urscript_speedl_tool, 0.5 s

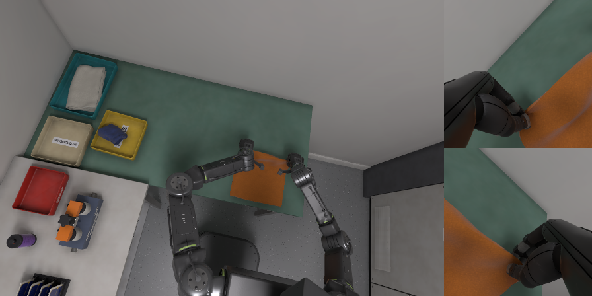R 447 1141 304, 2 100 6, 25 -6 97, 1, tips 13 35 103, 17 49 105, 3 48 105, -10 44 103, -23 46 92. L 245 1139 358, 1 100 6, -27 6 -96, 0, tips 12 -33 105, 15 -36 103, 4 -43 106, -10 -38 102, -23 -40 92. Base. Camera 1213, 10 95 30, 99 -11 0

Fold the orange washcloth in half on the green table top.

speedl(in_tool([-0.001, -0.020, -0.027, -0.09, -0.01, 0.00]), a=5) # right
rq_move(255) # right
set_thumb([0.000, 0.000, 0.000]) # right
set_index([0.000, 0.000, 0.000]) # right
set_middle([0.000, 0.000, 0.000]) # right
set_ring([0.000, 0.000, 0.000]) # right
set_little([0.000, 0.000, 0.000]) # right
speedl(in_tool([0.001, 0.021, -0.027, 0.09, 0.01, 0.00]), a=5) # left
rq_move(254) # left
set_thumb([0.000, 0.000, 0.000]) # left
set_index([0.000, 0.000, 0.000]) # left
set_middle([0.000, 0.000, 0.000]) # left
set_ring([0.000, 0.000, 0.000]) # left
set_little([0.000, 0.000, 0.000]) # left
set_base([0.000, 0.000, 0.000])
